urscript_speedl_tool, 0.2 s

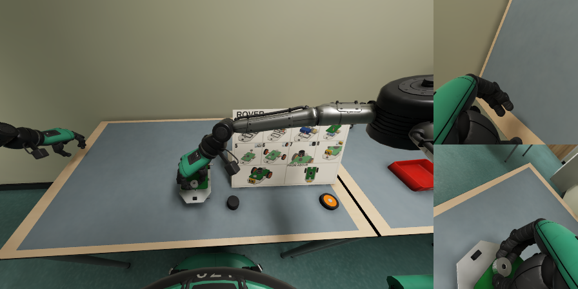R -72 442 234, 0 100 0, -95 0 -32, 19, tips 15 31 124, 24 64 125, 7 66 125, -10 40 60, -21 40 54. L -607 471 404, -27 96 12, -41 0 -91, 37, tips 15 -21 124, 23 -72 125, 7 -72 125, -10 -40 66, -22 -39 59. Base. Head -2 42. Camera 1341, 0 73 68, 100 0 0

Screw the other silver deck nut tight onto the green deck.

speedl(in_tool([0.003, -0.004, 0.001, 0.03, -0.03, 1.06]), a=5) # right
rq_move(245) # right
set_thumb([0.000, 0.000, 0.000]) # right
set_index([0.000, 0.000, 0.000]) # right
set_middle([0.000, 0.000, 0.000]) # right
set_ring([0.000, 0.004, -0.008]) # right
set_little([-0.001, 0.004, -0.006]) # right
speedl(in_tool([0.000, 0.000, 0.000, 0.00, 0.00, 0.00]), a=5) # left
rq_move(157) # left
set_thumb([0.000, 0.000, 0.000]) # left
set_index([0.000, 0.000, 0.000]) # left
set_middle([0.000, 0.000, 0.000]) # left
set_ring([0.000, 0.000, 0.000]) # left
set_little([0.000, 0.000, 0.000]) # left
set_base([0.000, 0.000, 0.00])
set_head([0.00, 0.00])
